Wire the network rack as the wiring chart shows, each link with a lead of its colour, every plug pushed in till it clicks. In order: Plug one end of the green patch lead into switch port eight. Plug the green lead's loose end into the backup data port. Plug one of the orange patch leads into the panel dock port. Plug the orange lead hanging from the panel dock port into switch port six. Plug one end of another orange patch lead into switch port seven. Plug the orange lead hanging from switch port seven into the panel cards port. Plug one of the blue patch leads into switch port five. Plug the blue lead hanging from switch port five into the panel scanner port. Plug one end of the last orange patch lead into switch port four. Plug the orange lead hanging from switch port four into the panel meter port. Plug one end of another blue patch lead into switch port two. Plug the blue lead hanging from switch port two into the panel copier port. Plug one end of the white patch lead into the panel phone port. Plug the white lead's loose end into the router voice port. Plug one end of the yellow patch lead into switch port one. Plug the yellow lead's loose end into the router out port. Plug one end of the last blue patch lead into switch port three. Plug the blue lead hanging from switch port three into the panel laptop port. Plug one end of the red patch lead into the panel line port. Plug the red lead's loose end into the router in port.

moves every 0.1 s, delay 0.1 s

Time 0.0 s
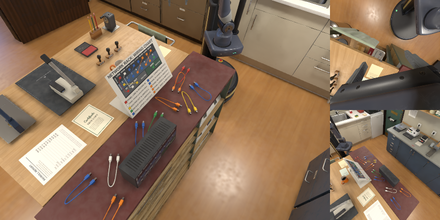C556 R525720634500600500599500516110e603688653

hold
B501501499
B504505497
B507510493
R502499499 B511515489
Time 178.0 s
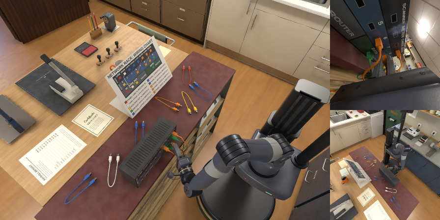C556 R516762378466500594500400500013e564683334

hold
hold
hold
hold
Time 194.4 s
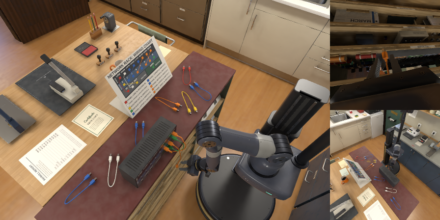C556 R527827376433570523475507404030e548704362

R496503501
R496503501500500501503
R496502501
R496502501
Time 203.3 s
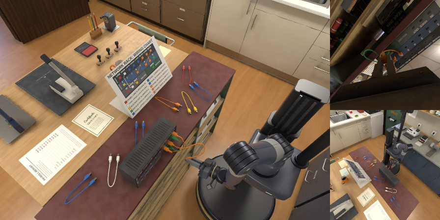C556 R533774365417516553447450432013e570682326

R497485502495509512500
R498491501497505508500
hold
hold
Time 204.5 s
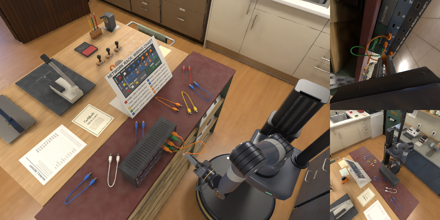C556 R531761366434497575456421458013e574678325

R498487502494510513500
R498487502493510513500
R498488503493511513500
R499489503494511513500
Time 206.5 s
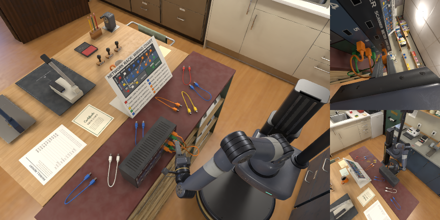C556 R518751377486500599500400500013e567679335

R497500504
hold
hold
hold
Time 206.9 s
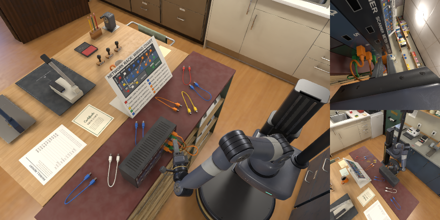C556 R516751379486500599500400500013e566680337

R500499501
R499500501
R497501502
R496501501
R496500501
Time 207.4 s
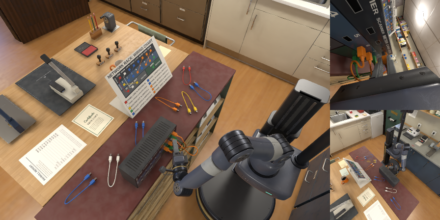C556 R515752379486500599500400500013e566680337

R497500501
hold
R499500501
hold
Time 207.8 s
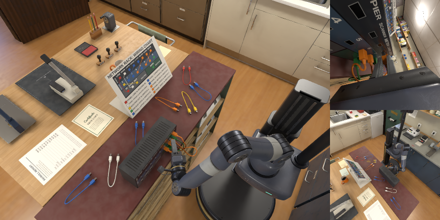C556 R513752379486500599501400500013e565681337

R499499502
R499499502
R499499502
R499500502
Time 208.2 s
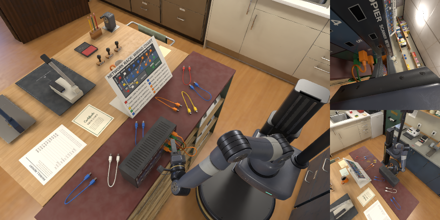C556 R513752380486500599500400500013e565681337

R498501502
R498501503
R498501503
R498501503
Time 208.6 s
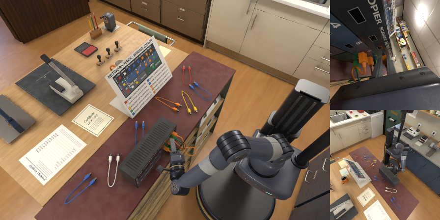C556 R512752380486500599501400500013e564682338

R498501503
hold
R498501503
hold
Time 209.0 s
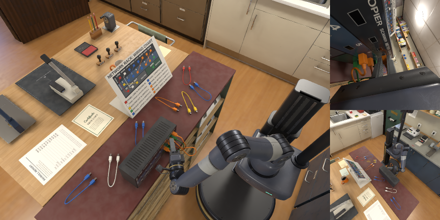C556 R511752380486499599501400500013e564682338

R497501503
R497500503
R496500504
R495500504
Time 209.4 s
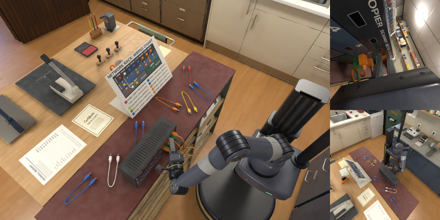C556 R511752381487500599501400500013e564682338

R495500504
R496500504
R496500504
hold
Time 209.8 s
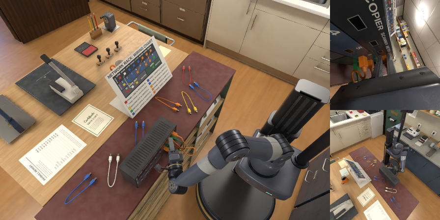C556 R510752381487500599501400500013e564682339

R495500504
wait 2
R497500503
R499500502
R501500501
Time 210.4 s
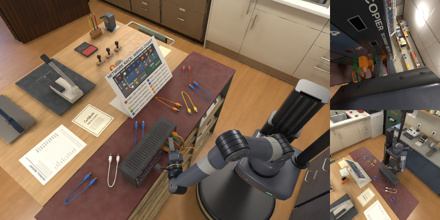C556 R510752381487500599501400500013e563682339

R502500500
hold
R502500500
hold
hold
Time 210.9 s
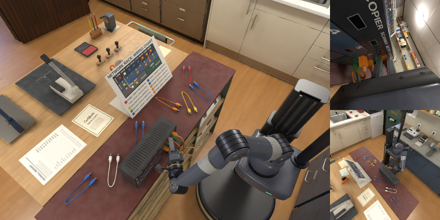C556 R510752381485500599501400500013e564682339

hold
R501499500500500500500
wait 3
R501499500500500500515
R501499500500500500514
hold
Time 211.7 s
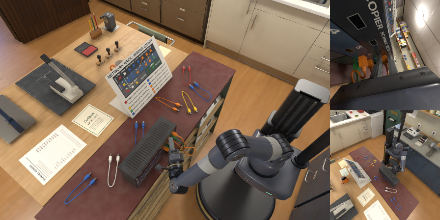C556 R510751381485500599500400500023e564682339

hold
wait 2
R502500499
R503501497
R503501494
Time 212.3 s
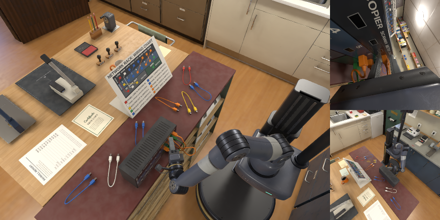C556 R511752381485500599500400500027e564682338

R503501491500501500500
R504500489
R506499487
R508497485499500501500
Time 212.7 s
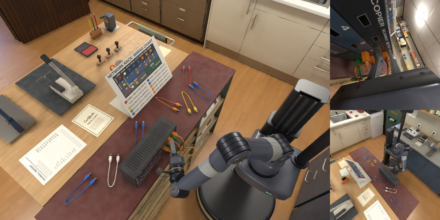C556 R512752377486500599500400500027e564682336

R509496484498501502500
R507492488497502504500
R504487492495502507500
R501482497493503510500
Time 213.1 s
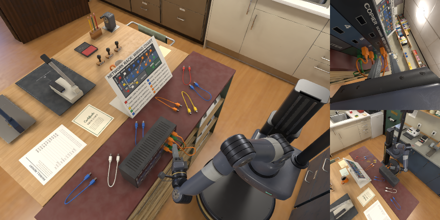C556 R515749371488503599505400503027e567680333

R499479500491505512500
R497477502490505513500
R497478503491505513500
R496481504491505512500
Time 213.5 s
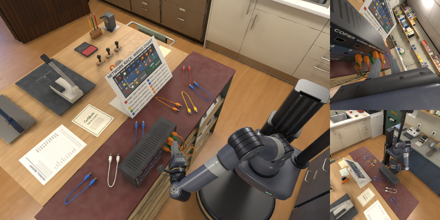C556 R514741370492514599523404516027e573673336

R494484505491506512500
R492488508491507512500
R489493511492508512500
R487495515492508511500
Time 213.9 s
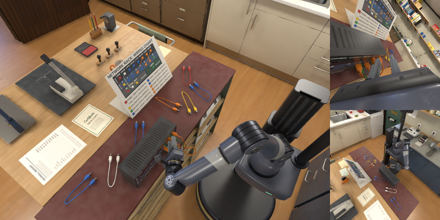C556 R511735373498526596542413525027e576669340

R486498518492509511500
R485498520492509512500
R484497521492509513500
R484497522491510513500
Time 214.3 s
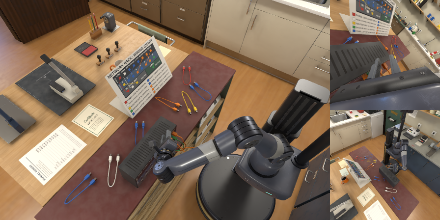C556 R504734380505538592559425528027e573670345

R483497521492510513500
R483497520492509513500
R484497518493508513500
R483499519493509513500
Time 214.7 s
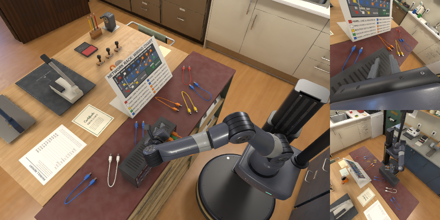C556 R496732389510551585577441526027e569672351

R481502520493509513500
R479505521493509513500
R479507520493508512500
R478510519493508512500
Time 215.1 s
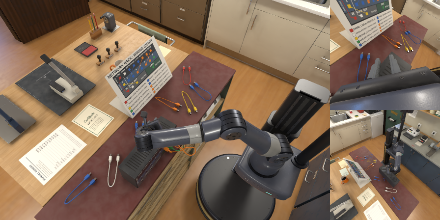C556 R488734398510562578589460520027e564677357

R477512519492509513500
R477514518493509513500
R477514518493508513504
R477515519493508513500
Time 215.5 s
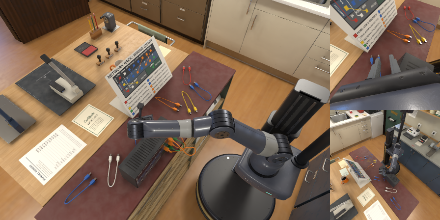C556 R477740406508572569597479510027e557685363

R479515519494507513500
R482518517495506511497
R486520514497504508500
R489524510498502505500
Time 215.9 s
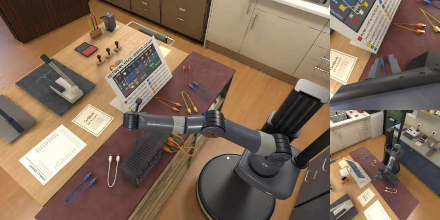C556 R468747414502578562600496501028e552695369

R492525508499501503500
R495527507
R497528506
R499525504
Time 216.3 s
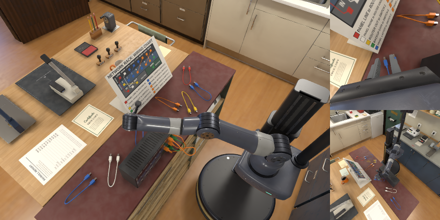C556 R465759417500579561600500500028e549703372

R500522502
R501516501
R500510501
R500503501
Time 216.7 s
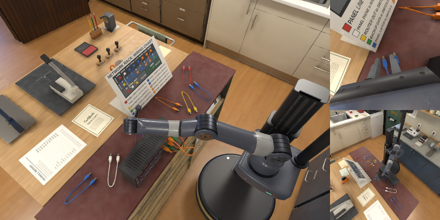C556 R464768418500579561600500500028e547707372

hold
R502499500
hold
hold
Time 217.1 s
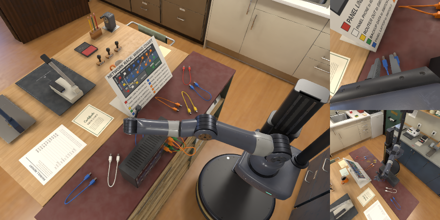C556 R464768419500579561600500500028e547708372

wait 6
R500501499
R499502499500499500500
R499504499
R500504499500499500500
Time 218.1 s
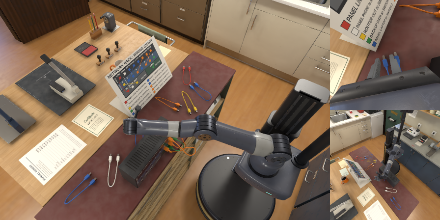C556 R464769418500579561600500501028e547708372

R499504498
R499503498500499501500
R499504498
R499503499501499500500
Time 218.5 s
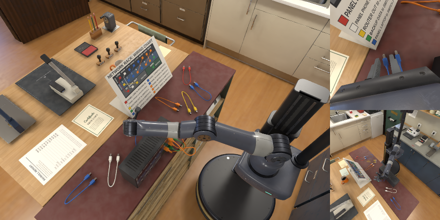C556 R463772418499579561600500502028e546709372

R500504498501499500500
R500504499
R500505500
R500505500
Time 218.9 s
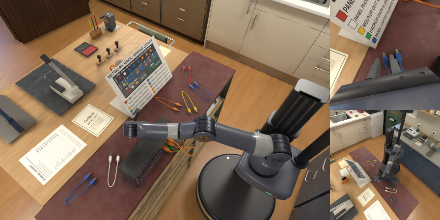C556 R462774417498579562600500503028e546710372

R500505500
R501504499
hold
R501500500
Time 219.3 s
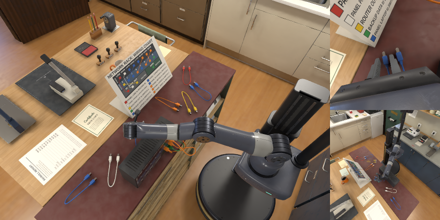C556 R462776417498579562600500503028e546712372

hold
hold
hold
R501499500500500500472
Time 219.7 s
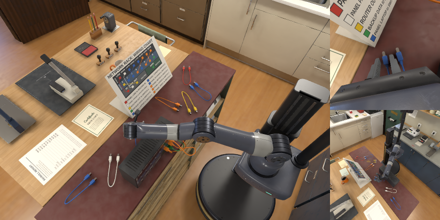C556 R462776417498579562600500503028e545712372

hold
hold
hold
hold
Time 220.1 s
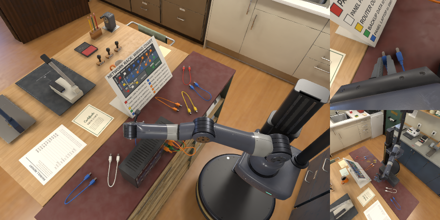C556 R462776417498579562600500503013e545712372

hold
R501497499
R500494499
R500490500
R500488500
R501483500
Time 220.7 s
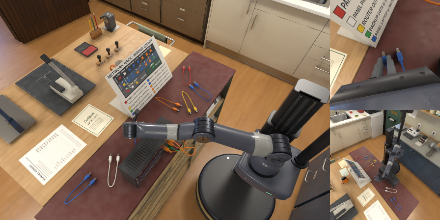C556 R462775417498579562600500503013e546712372

R501480499
R503476499500499500500
R505474499
R507470498501499500500
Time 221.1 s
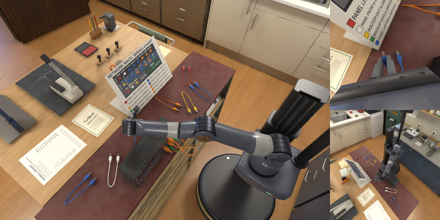C556 R462767417498579562600500503013e547708372

R507468498502499499500
R508465497502499499500
R510464497502499499500
R511463497503498500500
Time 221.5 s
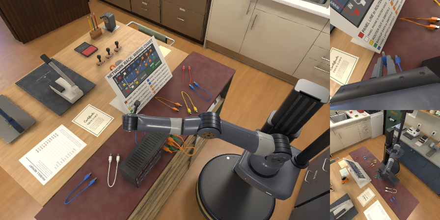C556 R464753416497577563600499505013e550700371

R512463498503498500500
R511464499502499500500
R510463499502499500500
R510463498502499501500
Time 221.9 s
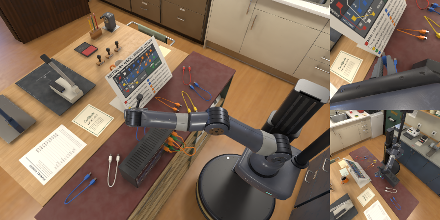C556 R469738416496575566600499508013e555689369

R510463497503499501500
R511463496503498501500
R511465494502498502500
R512464493502498502500
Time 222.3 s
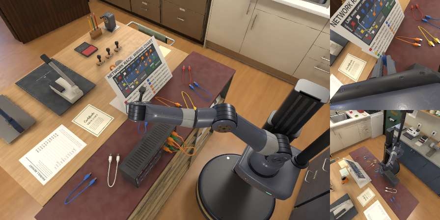C556 R473722414493572569600500510013e561681368

R512464492503499502500
R511464493503499502500
R510465493502498502500
R509464493502498502500
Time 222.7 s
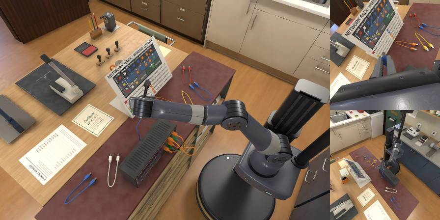C556 R477707411489569571599502512013e568673365

R509466493502498503500
R509467492502498503500
R511468490503498503500
R512469489503498502500
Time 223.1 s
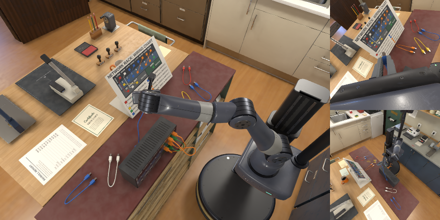C556 R481692408484567573599506516013e573668363

R513469489502498502500
R513468488502497502500
R513469485502497502500
R514468483502497503500
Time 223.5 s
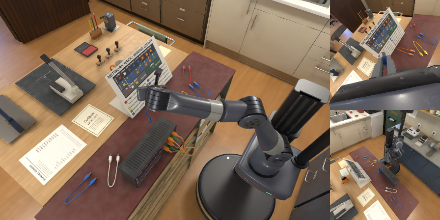C556 R486679403480564575598508519013e580663361

R515470484502497503500
R516472483502496502500
R516476482502496501500
R516481480502496500500
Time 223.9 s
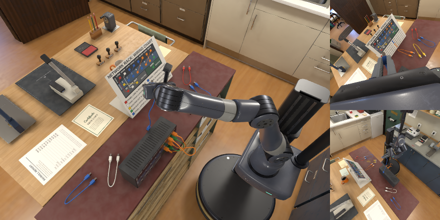C556 R492666396473560575596511525013e587658358

R517485477502495499500
R518490474502494497500
R521493472502493495500
R521497472503493494500
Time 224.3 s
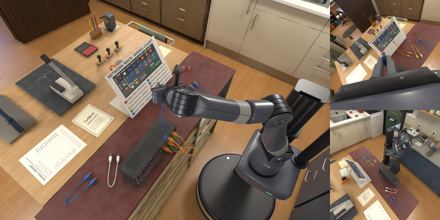C556 R499660386469558575594509532013e596654356

R521499472503493494500
R521500472503492495500
R520500475503492495500
R513500485
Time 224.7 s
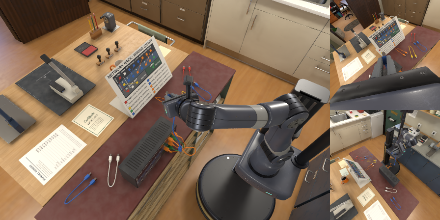C556 R508659374465557574590499543013e606650354

hold
hold
hold
hold
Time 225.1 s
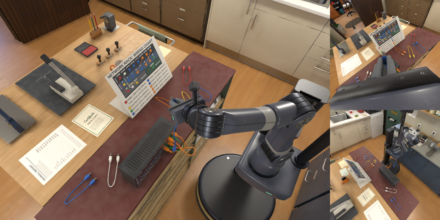C556 R511659370464557573588496546013e609649354

hold
R500500500
hold
hold
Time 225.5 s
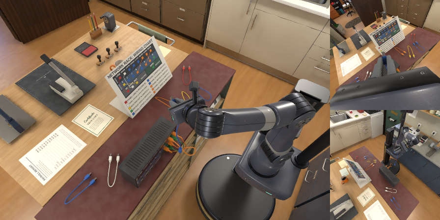C556 R511659370464557573589496546013e609649354

R500500501
hold
hold
R509499488502496498500
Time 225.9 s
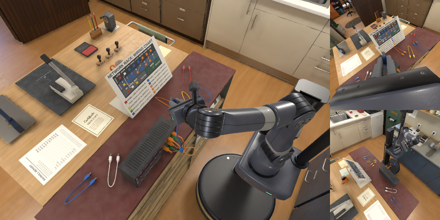C556 R511659370464557573589496546013e609649354

R517500477503492496500
R521504474504492494500
R518510478505493493500
R513518481506494491500
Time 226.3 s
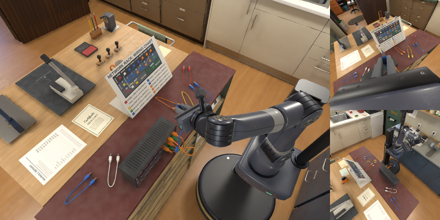C556 R516660363460556573584490553013e614648354

R510524485507495490500
R506529491508497488500
R505532495509499487500
R503534498509499487500
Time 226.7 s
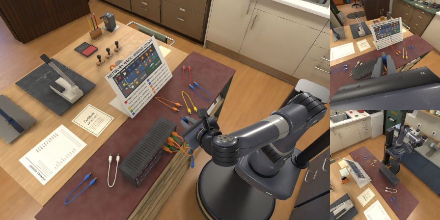C556 R521670356463554576577472558013e616648352

R502534498509499488500
R501535498509499488500
R500536498509499487500
R500534498509500487500
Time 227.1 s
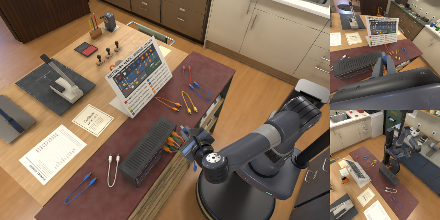C556 R522685355471549583569450553013e611649349

R500534498510500487500
R500534497510499487500
R500533496509499487500
R500534497509499488500
